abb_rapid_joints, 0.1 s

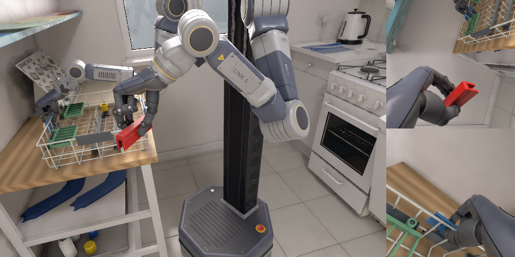R joints 15 24 6 81 -4 -58 2, 591 -383 917, 16 -7 -99, 91 -38 17, 0, tips 15 40 125, 16 57 126, 6 44 68, -10 42 60, -22 40 55. L joints 54 39 -49 115 56 -89 -42, 478 190 1079, 35 8 -93, -48 87 -11, 15, tips 16 -31 124, 24 -60 126, 6 -61 125, -10 -43 56, -22 -41 51. Torso joints 668. Base. Camera 648 627 1328, -52 -69 -50, -78 62 -6
T_ROB_R: MoveAbsJ [15.2,24.3,5.9,80.7,-3.8,-58.0,1.9], vmax, fine, tool0;
T_ROB_R: g_MoveTo 0.0;
T_ROB_R: Set_thumb [14.9,39.6,124.8];
T_ROB_R: Set_index [16.2,56.6,125.7];
T_ROB_R: Set_middle [6.3,43.7,68.4];
T_ROB_R: Set_ring [-9.8,41.5,60.4];
T_ROB_R: Set_little [-21.6,40.4,54.9];
T_ROB_L: MoveAbsJ [53.8,38.9,-49.2,114.6,55.6,-88.6,-41.5], vmax, fine, tool0;
T_ROB_L: g_MoveTo 14.6;
T_ROB_L: Set_thumb [15.7,-30.9,124.2];
T_ROB_L: Set_index [23.8,-59.9,125.9];
T_ROB_L: Set_middle [6.4,-61.2,125.1];
T_ROB_L: Set_ring [-10.0,-42.5,56.0];
T_ROB_L: Set_little [-21.7,-41.5,51.3];
Set_torso [667.8];
Set_base [0.0,0.0,0.0];

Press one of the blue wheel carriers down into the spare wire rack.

T_ROB_R: MoveAbsJ [15.2,24.5,5.9,81.2,-3.8,-58.7,1.9], vmax, fine, tool0;
T_ROB_R: Set_thumb [16.0,46.3,122.8];
T_ROB_R: Set_index [17.2,48.7,123.7];
T_ROB_R: Set_middle [6.3,43.7,67.4];
T_ROB_R: Set_ring [-9.9,41.6,60.1];
T_ROB_R: Set_little [-21.6,40.4,53.9];
T_ROB_L: g_MoveTo 0.0;
T_ROB_L: Set_thumb [18.6,-52.9,116.2];
T_ROB_L: Set_index [21.9,-46.9,121.1];
T_ROB_L: Set_middle [6.1,-53.1,121.4];
T_ROB_L: Set_ring [-10.2,-42.8,55.6];
T_ROB_L: Set_little [-21.1,-41.0,51.8];
Set_base [0.0,0.1,0.0];
